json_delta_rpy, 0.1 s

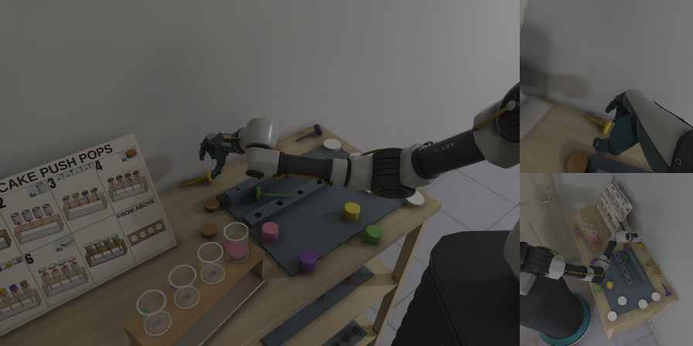R 557 -551 110, 41 2 -91, 48 -85 20, 37, tips 15 11 125, 15 82 125, 6 44 74, -10 40 66, -21 39 60. Base. Camera 446 299 803, -3 -76 -65, -100 3 1

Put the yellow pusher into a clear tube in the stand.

{"arm": {"position": {"x": -1.6, "y": -15.1, "z": -10.4}, "rotation": {"roll": 1.1, "pitch": -1.6, "yaw": -3.5}}}
